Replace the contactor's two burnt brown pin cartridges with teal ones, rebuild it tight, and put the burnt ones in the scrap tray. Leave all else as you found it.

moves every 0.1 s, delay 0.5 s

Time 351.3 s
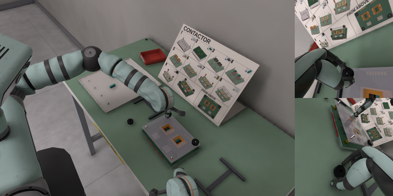C544 R524693341499600500523500597026t513513604i513566606m506536562e502630249 L520682415500600499479499402011t513477604i513444606m505463553e447618423

Lt500499500i500502500
Lt500501500i500499500
Lt500501500i500499500
Lt500502500i500498500
Lt500502500i500498500
Lt500507500i500493500m500501503
Lt500506500m500500505
Li500496499m500500505
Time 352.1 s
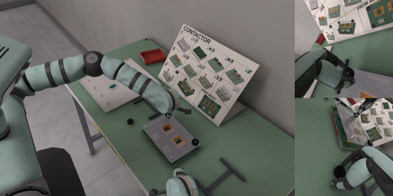C544 R524693341499600500523500597026t513513604i513566606m506536562e502630249 L520682415500600500494500400014t513479604i513442606m505463553e450619417

Lt499502500m500500505
Lm500501504
hold
L498499500500504500500m500500502
L498499500500515500500i499500500
L498498501500527500500
L498498501499539500500
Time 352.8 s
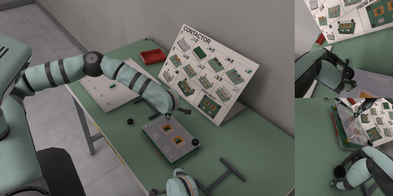C544 R524693341499600500523500597026t513513604i513566606m506536562e502630249 L520682415500600500494500400024t513486604i513436605m505463560e450619417

L498498501499547500500
L499498501500550500500
L499498501500551500500e476511535
L499499500500551500500e477512530
L499499500499551500500e480515524
